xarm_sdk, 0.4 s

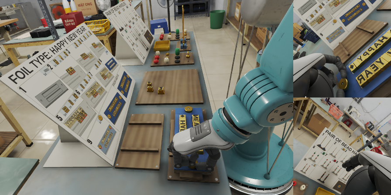R 464 -89 320, 0 0 -100, 100 0 0, 96, tips 15 -12 123, 21 106 124, 4 106 125. L 215 572 13, 0 0 -100, -96 -28 0, 4, tips 7 -33 107, 28 -60 108, 7 -43 72. Base. Camera 170 821 379, 38 -73 -56, -92 -38 -13
right.set_servo_cartesian([463.8, -89.4, 319.8, -180.0, 0.0, 90.0])
right.set_gripper_position(850)
right.move_thumb(15.0, -11.9, 123.1)
right.move_index(21.2, 105.6, 124.3)
right.move_middle(4.0, 106.2, 125.3)
left.set_servo_cartesian([214.9, 572.2, 13.4, 179.9, 0.1, -74.0])
left.set_gripper_position(36)
left.move_thumb(7.0, -32.7, 106.9)
left.move_index(28.4, -60.4, 108.2)
left.move_middle(6.5, -43.2, 72.1)
base.move(0.0, 0.0, 0.0)

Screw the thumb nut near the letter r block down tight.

right.set_servo_cartesian([463.9, -89.2, 319.8, -180.0, 0.0, 90.0])
left.set_servo_cartesian([214.6, 572.1, 12.7, 179.9, 0.0, -74.1])
left.set_gripper_position(102)
left.move_thumb(12.4, -27.7, 106.8)
left.move_index(24.4, -67.1, 108.1)
left.move_middle(6.5, -43.2, 72.2)
base.move(0.0, 0.1, 0.0)
